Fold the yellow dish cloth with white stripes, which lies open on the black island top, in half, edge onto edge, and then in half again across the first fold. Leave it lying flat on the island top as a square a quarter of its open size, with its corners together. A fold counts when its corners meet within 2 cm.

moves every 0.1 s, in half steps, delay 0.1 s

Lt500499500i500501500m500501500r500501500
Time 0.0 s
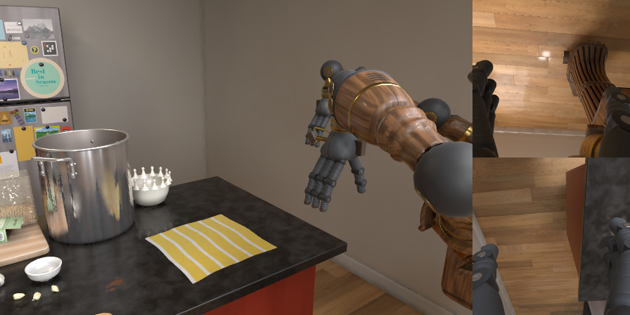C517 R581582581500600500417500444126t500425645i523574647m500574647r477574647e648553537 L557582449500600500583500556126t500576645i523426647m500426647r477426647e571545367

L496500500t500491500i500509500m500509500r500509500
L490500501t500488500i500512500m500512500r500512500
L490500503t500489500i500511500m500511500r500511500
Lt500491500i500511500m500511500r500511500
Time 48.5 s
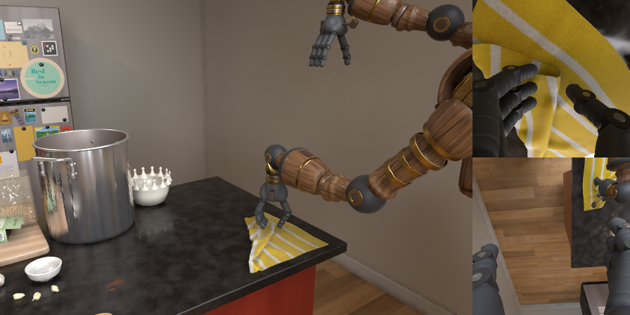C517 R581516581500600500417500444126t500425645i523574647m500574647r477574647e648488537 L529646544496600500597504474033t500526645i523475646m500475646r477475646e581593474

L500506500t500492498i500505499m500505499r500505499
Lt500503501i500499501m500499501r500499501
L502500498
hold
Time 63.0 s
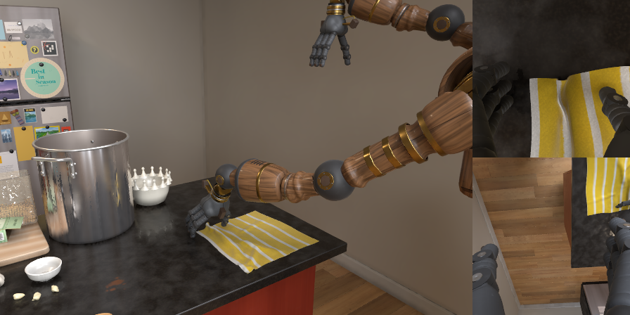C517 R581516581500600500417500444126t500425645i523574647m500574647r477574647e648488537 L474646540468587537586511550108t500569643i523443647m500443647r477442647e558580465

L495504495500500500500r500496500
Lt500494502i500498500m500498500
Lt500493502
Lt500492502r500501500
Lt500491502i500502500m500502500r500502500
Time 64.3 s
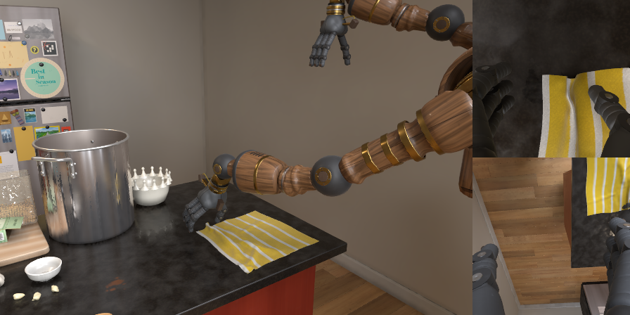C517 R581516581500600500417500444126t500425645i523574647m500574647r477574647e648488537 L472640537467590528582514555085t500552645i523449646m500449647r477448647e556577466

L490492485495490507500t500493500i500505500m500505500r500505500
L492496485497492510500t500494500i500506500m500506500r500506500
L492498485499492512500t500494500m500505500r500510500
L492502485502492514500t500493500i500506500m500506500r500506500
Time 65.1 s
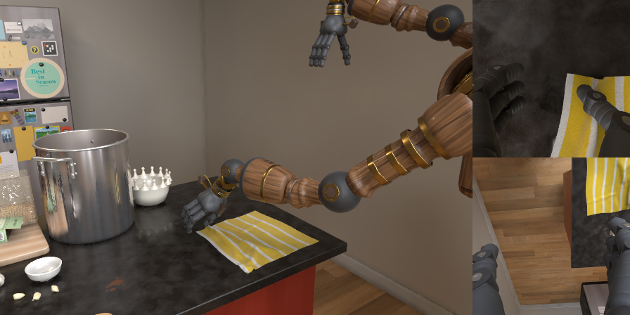C517 R581516581500600500417500444126t500425645i523574647m500574647r477574647e648488537 L468641531448582523571527565061t500540645i523461647m500461647r477462647e561587460

L500528500500500502500i500501500m500501500r500501500
L500516502t500499500i500501500m500501500r500501500
L502510500t500496500i500502500m500502500r500503500
L502510498t500491498i500505499m500505499r500506499
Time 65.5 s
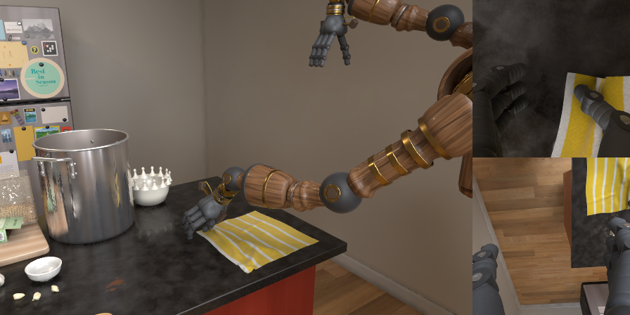C517 R581516581500600500417500444126t500425645i523574647m500574647r477574647e648488537 L467645532447581524571527565055t500536645i523464647m500464647r477465647e562586461

L496510496t500500499i500501500m500502500r500501500
L489510491t500502500
L485508488
L486508486t500504501
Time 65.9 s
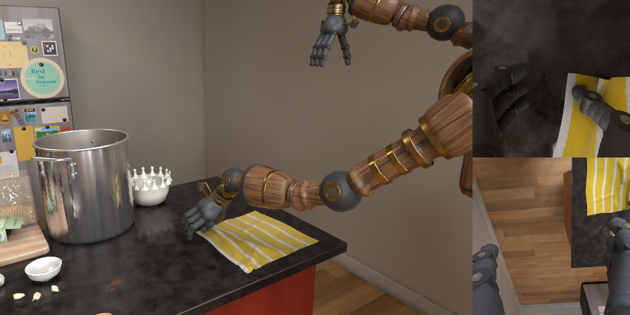C517 R581516581500600500417500444126t500425645i523574647m500574647r477574647e648488537 L466645531447581524571527565052t500536644i523465647m500466647r477466647e561585461

L486508486
L484510486t500501501
L482510486
L484510486t500499501
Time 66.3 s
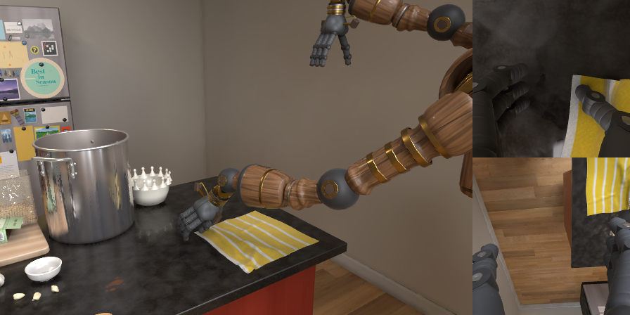C517 R581516581500600500417500444126t500425645i523574647m500574647r477574647e648488537 L463645529447581525571526565056t500539645i523465647m500465647r477466647e559583460

L484512486t500498501
L484512486t500497501
L486512484t500496501
L484512484
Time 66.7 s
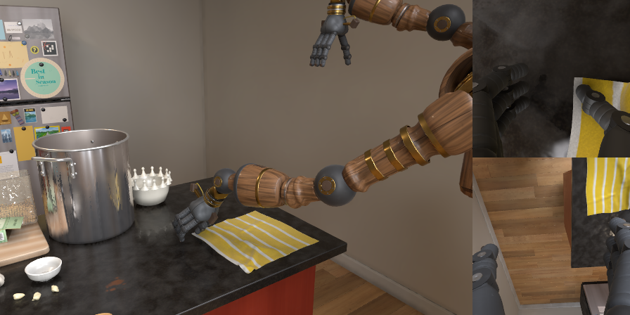C517 R581516581500600500417500444126t500425645i523574647m500574647r477574647e648488537 L460645527447581525571526565056t500539646i523465647m500465647r477466647e557582461

Lt500495500
L493512491
hold
hold
L497494494
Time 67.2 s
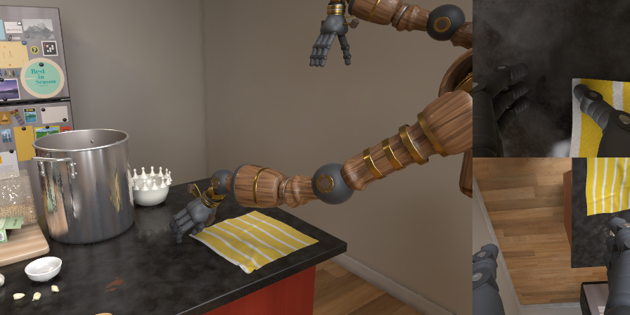C517 R581516581500600500417500444126t500425645i523574647m500574647r477574647e648488537 L459645527447581525571526565053t500536645i523465647m500465647r477466647e556581461

L499478492496498500500t500497499
L507472489499494494500t500500499
L520478482500490486500t500501500
L527482479500488484500t500502500
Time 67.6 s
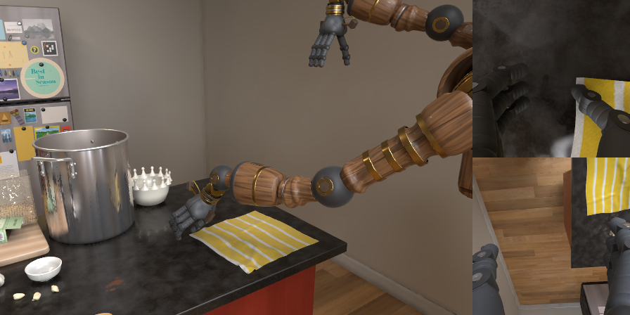C517 R580516581500600500417500444126t500425645i523574647m500574647r477574647e648488537 L460641524450584522570524567051t500534645i523465647m500465647r477466647e556583458

L527484477500488482500
L527484475500488482500
L527486473498486484500t500501500
L529486473498486484500
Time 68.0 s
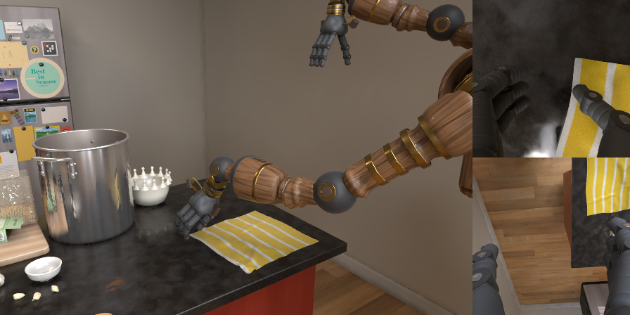C517 R581516581500600500417500444126t500425645i523574647m500574647r477574647e648488537 L466638519459590518566516574052t500536645i523465647m500465647r477466647e556585453

L529484473500486484500
L532486471498486486500
L534486472498486486500
L534488472498486484500
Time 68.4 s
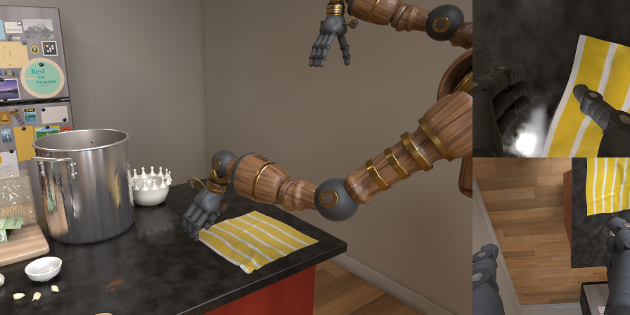C517 R581516581500600500417500444126t500425645i523574647m500574647r477574647e648488537 L473635513468594512559510580053t500536645i523465647m500465647r477466647e556587448

L532490468498486484500
L545494457500480482500
L561496447501474478500
L566502439499472478500
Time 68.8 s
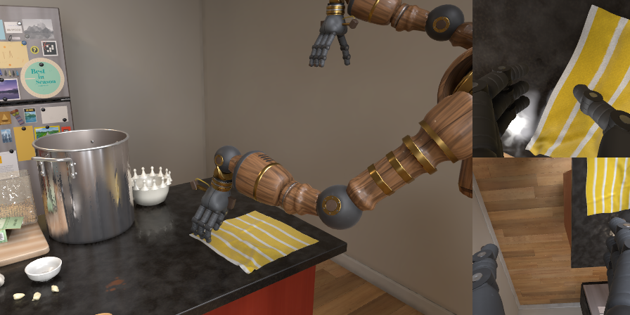C517 R580516581500600500417500444126t500425645i523574647m500574647r477574647e648488537 L483633504479597508548503588053t500536645i523465647m500465647r477466647e557590438

L566510439499472478500
L565516441498472480500
L561520445498470482500
L554522450496470483500
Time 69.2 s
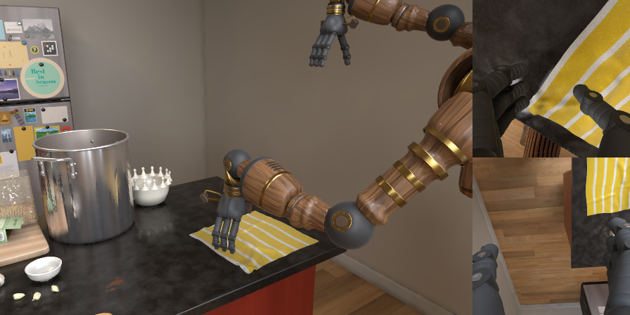C517 R581516581500600500417500444126t500425645i523574647m500574647r477574647e648488537 L497636491492600504528498596053t500536645i523465647m500465647r477466647e558592423

L547520457494472485500
L529512475495484491500
hold
hold
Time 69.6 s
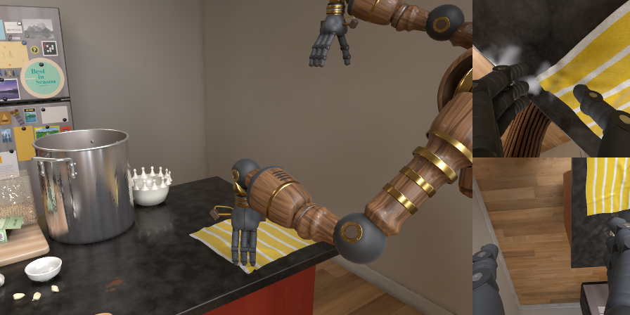C517 R581516581500600500417500444126t500425645i523574647m500574647r477574647e648488537 L506639484500600500512500599053t500536645i523465647m500465647r477466647e560593417

hold
L504524496i500501500
L509544493
L507538495
